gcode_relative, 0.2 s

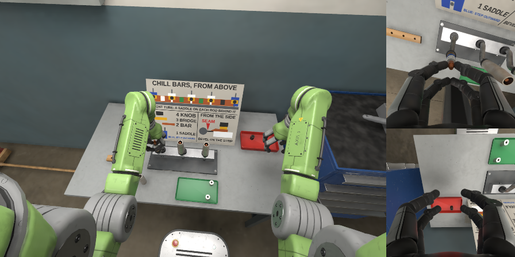R 473 -288 1024, 0 0 -100, -1 100 0, 40, tips 18 -28 147, 18 28 147, -18 28 146, -18 -28 146. L 459 199 981, -1 0 -100, 21 -98 0, 9, tips 18 13 146, 18 -12 145, -18 -6 144, -18 6 143. Base. Head 5 55. Camera 105 6 1636, 57 5 -82, 9 -100 0

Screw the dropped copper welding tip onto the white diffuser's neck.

T2 G91 G1 X0.0 Y0.0 Z0.0 A0.0 B0.0 C0.0 S10.3
T2 M100 (thumb) 0.1 10.3 4.0
T2 M100 (index) -1.0 -11.8 4.9
T2 M100 (middle) 0.0 -7.0 2.5
T2 M100 (ring) 0.0 6.5 2.9
